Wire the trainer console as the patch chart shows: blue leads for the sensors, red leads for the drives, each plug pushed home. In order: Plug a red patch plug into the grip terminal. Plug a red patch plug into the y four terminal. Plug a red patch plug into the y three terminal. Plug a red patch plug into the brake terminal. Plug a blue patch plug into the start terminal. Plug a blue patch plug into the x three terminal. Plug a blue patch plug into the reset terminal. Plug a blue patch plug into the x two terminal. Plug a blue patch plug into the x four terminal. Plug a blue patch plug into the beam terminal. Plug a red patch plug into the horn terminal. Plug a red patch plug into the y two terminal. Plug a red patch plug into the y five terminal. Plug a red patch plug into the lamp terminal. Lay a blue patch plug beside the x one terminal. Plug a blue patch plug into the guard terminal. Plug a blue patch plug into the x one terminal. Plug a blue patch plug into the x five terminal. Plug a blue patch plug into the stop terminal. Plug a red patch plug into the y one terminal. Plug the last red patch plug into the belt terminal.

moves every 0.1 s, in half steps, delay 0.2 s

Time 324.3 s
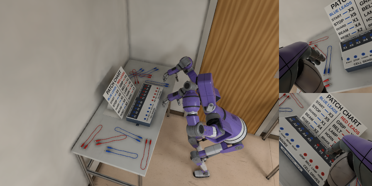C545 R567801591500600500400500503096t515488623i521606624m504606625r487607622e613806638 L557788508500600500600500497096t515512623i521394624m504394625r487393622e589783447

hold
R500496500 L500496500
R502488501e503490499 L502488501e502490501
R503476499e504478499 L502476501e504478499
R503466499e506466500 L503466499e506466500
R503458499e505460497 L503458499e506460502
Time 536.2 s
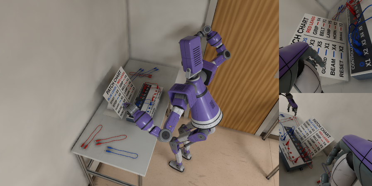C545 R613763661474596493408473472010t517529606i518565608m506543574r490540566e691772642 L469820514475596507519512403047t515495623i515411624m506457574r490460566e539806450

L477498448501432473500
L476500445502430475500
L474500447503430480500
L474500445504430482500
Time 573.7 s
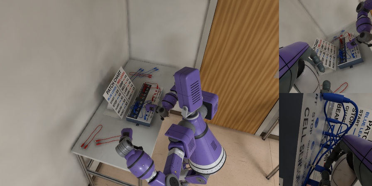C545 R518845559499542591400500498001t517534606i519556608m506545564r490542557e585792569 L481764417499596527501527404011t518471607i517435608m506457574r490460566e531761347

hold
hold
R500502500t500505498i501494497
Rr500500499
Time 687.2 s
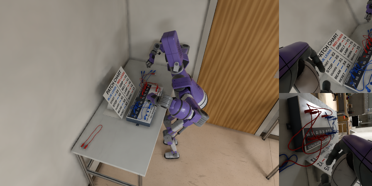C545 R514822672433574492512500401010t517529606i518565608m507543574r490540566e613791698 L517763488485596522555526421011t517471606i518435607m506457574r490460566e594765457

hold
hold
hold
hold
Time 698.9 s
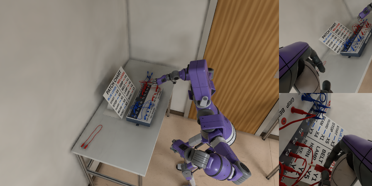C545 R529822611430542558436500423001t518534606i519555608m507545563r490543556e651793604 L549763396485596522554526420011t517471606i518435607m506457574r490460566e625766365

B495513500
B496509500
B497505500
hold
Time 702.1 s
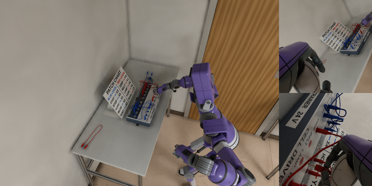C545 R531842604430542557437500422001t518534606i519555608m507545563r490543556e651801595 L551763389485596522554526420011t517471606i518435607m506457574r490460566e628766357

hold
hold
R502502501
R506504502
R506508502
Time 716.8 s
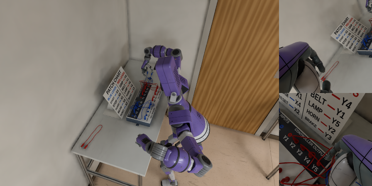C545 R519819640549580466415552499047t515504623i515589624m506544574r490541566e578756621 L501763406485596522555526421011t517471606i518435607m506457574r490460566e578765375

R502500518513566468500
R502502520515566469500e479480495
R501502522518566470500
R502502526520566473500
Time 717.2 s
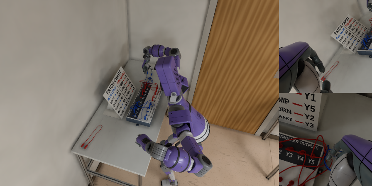C545 R520819643548571448438569537047t515504623i515589624m506544574r490541566e574753621 L501763406485596522555526421011t517471606i518435607m506457574r490460566e578765375

R502498526521566475500
R503498528520566477500
R503498528524566479500
R506500532526566479500
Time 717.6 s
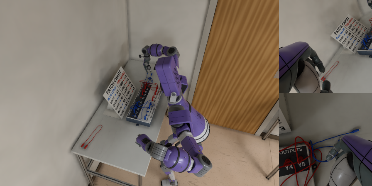C545 R520820647534570437478571567047t515504623i515589624m506544574r490541566e569749620 L501763406485596522555526421011t517471606i518435607m506457574r490460566e578765375

R506498532528566480500
R508500532528564480500e472480490
R509500535529564482500
R511502535533564484500
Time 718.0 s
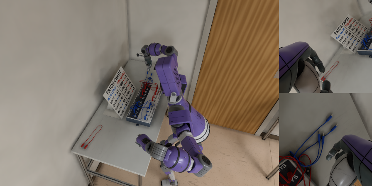C545 R520820653516577438522558578047t515504623i515589624m506544574r490541566e565746619 L501763406485596522555526421011t517471606i518435607m506457574r490460566e578765375

R511502535534564486500
R513502536536564487500
R516504535538562488500
R518504535540560488500
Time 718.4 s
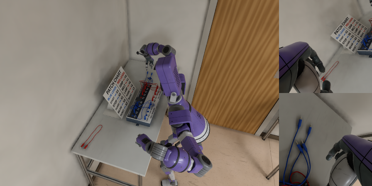C545 R522820661500589454563536569047t515504623i515589624m506544574r490541566e559743617 L501763406485596522555526421011t517471606i518435607m506457574r490460566e578765375

R521506537540560488500e467496493
R524506536541560491500e465496492
R526504534543558491500
R527502532545560492500
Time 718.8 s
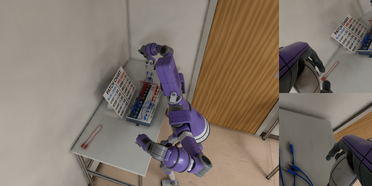C545 R525822670493598481590514542047t515504623i515589624m506544574r490541566e553742616 L501763406485596522555526421011t517471606i518435607m506457574r490460566e578765375

R528502529545556492500e465502492
R526502524541548493500e465502492
R520504517532536494500
R509514510518522498500
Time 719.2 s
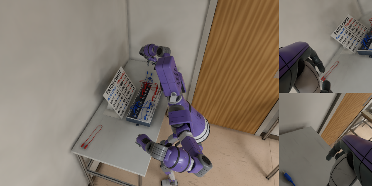C545 R531822677498599513600502505047t515504623i515589624m506544574r490541566e546743615 L501763406485596522555526421011t517471606i518435607m506457574r490460566e578765375

R503522503
R500518500
R501508498
hold
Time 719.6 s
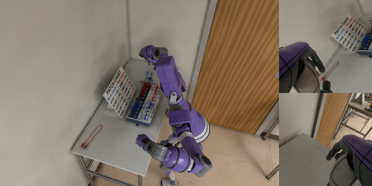C545 R534825680504596528599500487047t515504623i515589624m506544574r490541566e543745615 L500763406485596522555526421011t517471606i518435607m506457574r490460566e578765375

hold
R491498489490496509500
R482496477480494516500
R480496472474494521500
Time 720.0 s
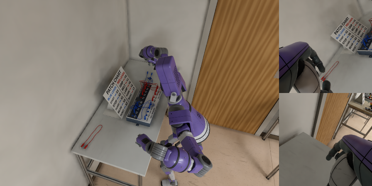C545 R534826680504596528599500487047t515504623i515589624m506544574r490541566e543745615 L501763406485596522555526421011t517471606i518435607m506457574r490460566e578765375

R479496474474494521500
R477498473473492523500
R476500471473492523500
R476500471473492523500
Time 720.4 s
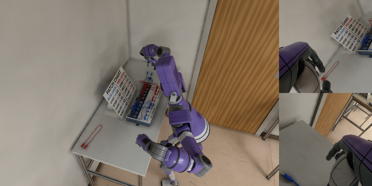C545 R529825675490599512599511491047t515504623i515589624m506544574r490541566e549744616 L501763406485596522555526421011t517471606i518435607m506457574r490460566e578765375

R476498471474494521500
R475498473474494521500
R477498473475494519500
R485500482483494513500
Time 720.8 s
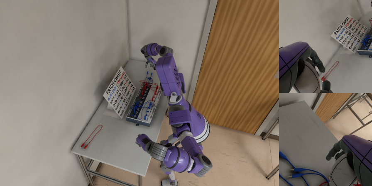C545 R524825668474596493597525493047t515504623i515589624m506544574r490541566e554745618 L501763406485596522555526421011t517471606i518435607m506457574r490460566e578765375

R494498494494498506500
hold
hold
R505498497500492500500t500498501i500503501
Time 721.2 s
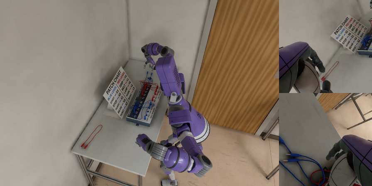C545 R520824664466592481594533492047t515504623i515589624m506544574r490541566e557747619 L501763406485596522555526421011t517471606i518435607m506457574r490460566e578765375

R509498492501480498500t500492501i500509501
R510502489501458498500t500487500i500509501
R508512488501440498500t500488499i500507500e507482492
R507516492501432496500i500506499e505482491
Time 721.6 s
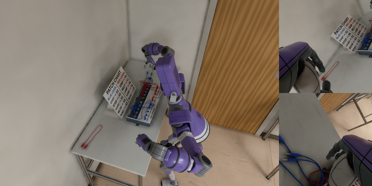C545 R521824663467592479594533498052t515501624i515594625m506544574r490541566e558746618 L500763406485596522555526421011t517471606i518435607m506457574r490460566e578765375

R506516494501430496500e506486494
R506514496501428496500e511484493
R504514493501428496500
R503514492503430499500
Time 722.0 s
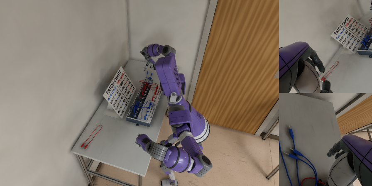C545 R523826661481593468586531540069t515489623i515603624m506544574r490541566e559743617 L500763406485596522555526421011t517471606i518435607m506457574r490460566e578765375

R503518492503432499500
R503518492504430499500
R503520492508432503500
R505530491511438510500
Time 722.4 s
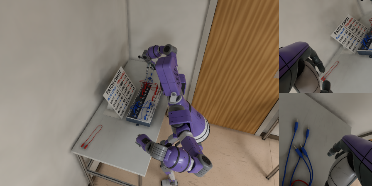C545 R525830659501593464556529577069t515489623i515604624m506544574r490541566e562740616 L500763406485596522555526421011t517471606i518435607m506457574r490460566e578765375

R510544491515446518500
R510560491515472524500
R509568492513494525500
R504558495507502517500
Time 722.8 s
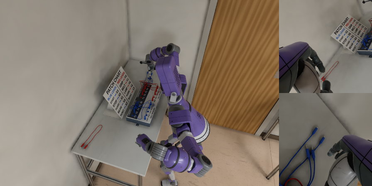C545 R526836658510596474516524596069t515489623i515604624m506544574r490541566e568737614 L501763406485596522555526421011t517471606i518435607m506457574r490460566e578765375

R499540497504502508500
R497520501
hold
hold
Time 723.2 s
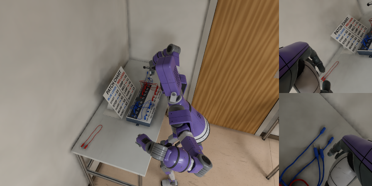C545 R527848657499598480510520598069t515489623i515604624m506544574r490541566e568739616 L501763406485596522555526421011t517471606i518435607m506457574r490460566e578765375

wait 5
R500502500
R500514500
R502528501
R504540501
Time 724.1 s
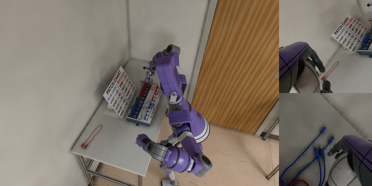C545 R527849657498598481510519598069t515489623i515604624m506544574r490541566e568741616 L501763406485596522555526421011t517471606i518435607m506457574r490460566e578765375

R504546499
R503544499
R500536500
R500526500
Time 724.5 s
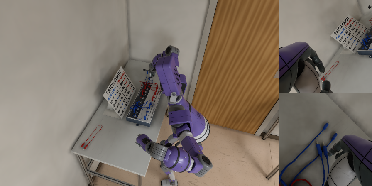C545 R527856657498598480510520598069t515489623i515604624m506544574r490541566e567745619 L501763406485596522555526421011t517471606i518435607m506457574r490460566e578765375

R501518498
R503520497
R504520499
R510510508
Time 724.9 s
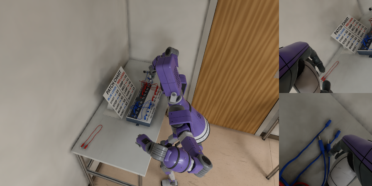C545 R527860657498598482510518598069t515489623i515603624m506544574r490541566e566749620 L501763406485596522555527421011t517471606i518435607m506457574r490460566e578765375

R517498512
R525500515
R526500517i500501500
R526498517
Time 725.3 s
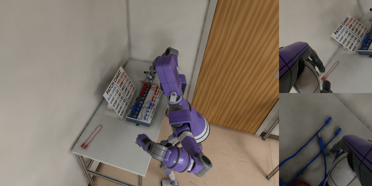C545 R529862658498598481510519598069t515489623i515603624m506544574r490541566e566750621 L501763406485596522555526421011t517471606i518435607m506457574r490460566e578765375

R526498517
R526498517
R524498517
R511492510
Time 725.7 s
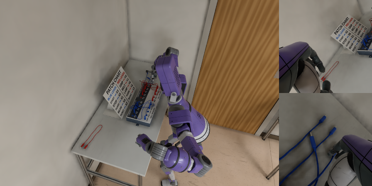C545 R534862662498598481510520598070t515489623i515604624m506544574r490541566e567749620 L501763406485596522555526421011t517471606i518435607m506457574r490460566e578765375

R501484503
R498464499t500501501
R498448499
R499444502
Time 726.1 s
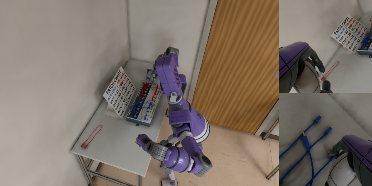C545 R537861664498598481510519598070t515489623i515604624m506544574r490541566e567747619 L501763406485596522555526421011t517471606i518435607m506457574r490460566e578765375

R500458500
R500478500
hold
hold
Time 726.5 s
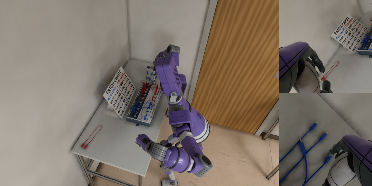C545 R537851664498598481510519598069t515490624i515604624m506544574r490541566e568740616 L501763406485596522555526421011t517471606i518435607m506457574r490460566e578765375

hold
hold
hold
hold
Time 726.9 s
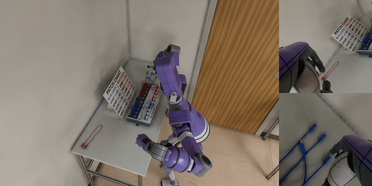C545 R537850664498598481510519598069t515490624i515604624m506544574r490541566e568739616 L501763406485596522555526421011t517471606i518435607m506457574r490460566e578765375

hold
hold
hold
hold
